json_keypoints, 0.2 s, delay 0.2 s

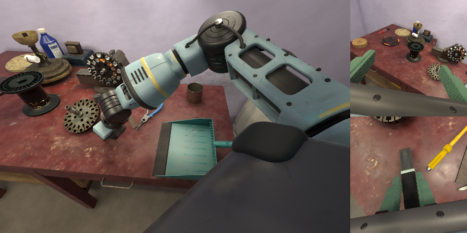R 610 -87 56, 43 16 -89, 32 -95 -1, 25. L 475 362 506, 93 -28 -26, -31 -94 -11, 110. Camera 185 -51 523, 53 -44 -73, -64 -77 0
{"right": {"points": [558.1, -106.1, 162.5, 602.9, -65.4, 56.5, 617.5, -108.3, 55.9]}, "left": {"points": [363.6, 394.8, 536.6, 454.6, 300.3, 498.7, 495.1, 423.0, 513.2]}}

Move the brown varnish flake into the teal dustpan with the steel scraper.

{"right": {"points": [549.6, -117.9, 160.3, 592.5, -76.0, 54.3, 608.4, -115.3, 53.6]}, "left": {"points": [363.8, 394.8, 535.9, 454.7, 300.3, 497.9, 495.2, 423.0, 512.3]}}
